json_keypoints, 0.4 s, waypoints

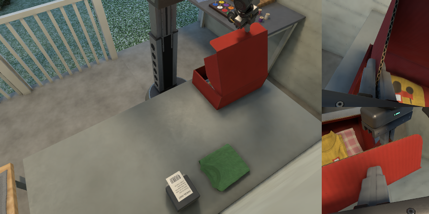R 483 175 1165, 2 45 -89, 2 89 46, 0. L 494 276 1036, 87 6 -50, 11 -99 8, 3. Base. Camera 1047 -690 1777, -51 27 -82, 52 85 -5
{"right": {"points": [480.4, 120.4, 1271.6, 483.0, 166.1, 1160.2, 483.5, 183.9, 1169.3]}, "left": {"points": [389.8, 269.1, 1095.6, 495.0, 264.6, 1036.9, 492.4, 287.2, 1035.0]}, "base": [0.0, 0.0, 0.000]}

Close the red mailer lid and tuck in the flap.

{"right": {"points": [477.0, 120.7, 1262.4, 478.1, 164.2, 1150.0, 478.9, 184.8, 1160.4]}, "left": {"points": [392.0, 269.3, 1098.2, 496.9, 264.6, 1038.9, 494.0, 288.6, 1036.9]}, "base": [0.0, 0.0, -0.001]}
